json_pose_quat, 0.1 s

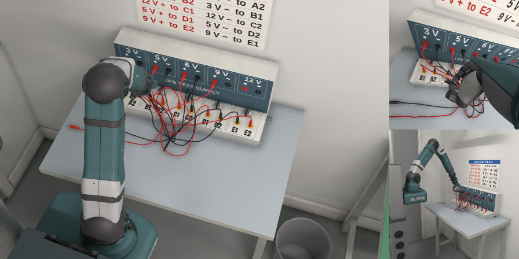R 575 165 184, -10 39 -91, 92 -32 -24, 0, tips 19 34 107, 19 52 109, 7 45 63. Base. Camera -316 -374 1517, 52 20 -83, 36 -93 0
{"arm": {"position": [0.575, 0.165, 0.184], "rotation": [0.195, -0.810, -0.548, -0.072], "gripper": 0.000, "thumb": [0.019, 0.034, 0.107], "index": [0.019, 0.052, 0.109], "middle": [0.007, 0.045, 0.063]}, "base": [0.000, 0.000, 0.000]}

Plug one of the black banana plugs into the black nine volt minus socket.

{"arm": {"position": [0.586, 0.129, 0.190], "rotation": [0.215, -0.846, -0.483, -0.069], "thumb": [0.020, 0.047, 0.098], "index": [0.023, 0.036, 0.097]}}
